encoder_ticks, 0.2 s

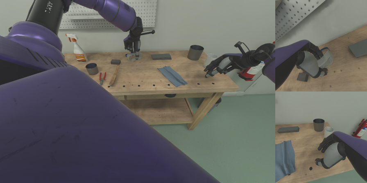R joints 85 3 -74 46 -98 53 -148, 999 128 77, -21 46 -86, 96 28 -8, 49, tips 26 45 218, 41 119 219, 11 120 219, -17 70 115, -37 68 104. L joints -46 134 19 85 82 -55 98, 845 775 60, 0 -1 -100, -47 -88 1, 60, tips 27 -38 218, 41 -125 220, 11 -123 220, -18 -70 116, -37 -68 104. Torso joints 413. Camera 117 55 590, 50 48 -72, 68 -73 -1
3011,2085,1211,2571,933,2647,369,49,26,45,218,41,119,219,11,120,219,-17,70,115,-37,68,104,1526,3571,2269,3011,2977,1426,3168,60,27,-38,218,41,-125,220,11,-123,220,-18,-70,116,-37,-68,104,413

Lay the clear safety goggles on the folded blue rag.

3011,2084,1211,2570,933,2647,369,49,26,45,218,41,119,219,11,120,219,-18,70,116,-36,68,104,1526,3571,2269,3011,2977,1426,3168,51,26,-42,218,41,-119,220,11,-117,220,-18,-70,115,-37,-68,104,413
